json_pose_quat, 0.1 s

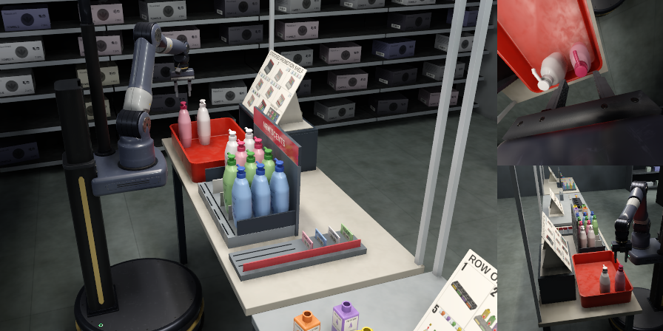R 347 413 1056, 0 1 -100, -100 9 0, 50. Base. Camera -111 -1963 1799, 29 86 -43, 95 -32 -1
{"arm": {"position": [0.347, 0.413, 1.056], "rotation": [0.002, -0.676, 0.737, 0.004], "gripper": 0.050}, "base": [0.000, 0.000, 0.000]}

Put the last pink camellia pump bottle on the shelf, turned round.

{"arm": {"position": [0.346, 0.413, 1.047], "rotation": [0.001, -0.679, 0.734, 0.004]}}
